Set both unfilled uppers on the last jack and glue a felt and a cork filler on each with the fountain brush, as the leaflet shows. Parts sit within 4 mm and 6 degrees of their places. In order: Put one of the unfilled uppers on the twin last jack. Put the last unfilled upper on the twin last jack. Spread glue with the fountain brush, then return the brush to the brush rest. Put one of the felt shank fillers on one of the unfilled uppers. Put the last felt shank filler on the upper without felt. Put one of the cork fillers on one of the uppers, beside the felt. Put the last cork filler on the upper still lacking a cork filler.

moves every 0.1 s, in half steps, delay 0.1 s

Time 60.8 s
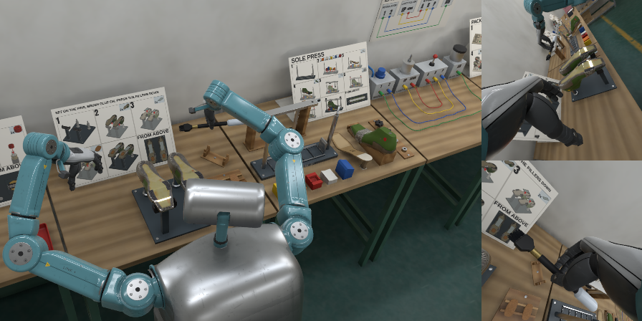C545 R498796588514599494478509597008t516534624i522557625m505558626e559774541 L406788506500600500438500422085t515503625i521403625m504403625e385782432

R491476474500470490500
R491478474500470490500
R492480476502470490500
R491480474502470490500
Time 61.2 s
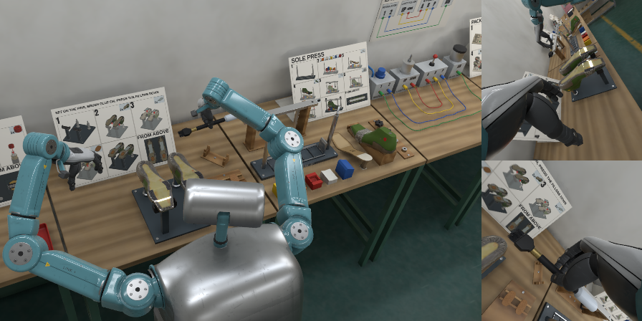C545 R496792583522597498458511590008t516534624i522557625m505558626e558772540 L406788505500600500438500422085t515503625i521403625m504403625e385782432

R491480474502472490500
R491482474504472490500
R489484474506470488500
R489486474506470488500
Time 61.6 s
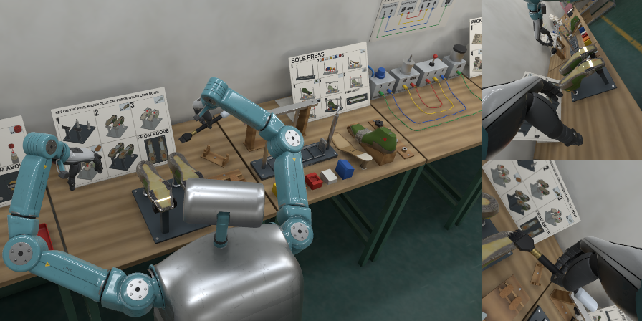C545 R494788577530595507440513579008t516534624i522557625m505558626e558770539 L406788505500600500438500422085t515503625i521403625m504403625e385782432

R491488472506470488500
R491490472508472488500
R493492472510472490500
R493492470510472490500
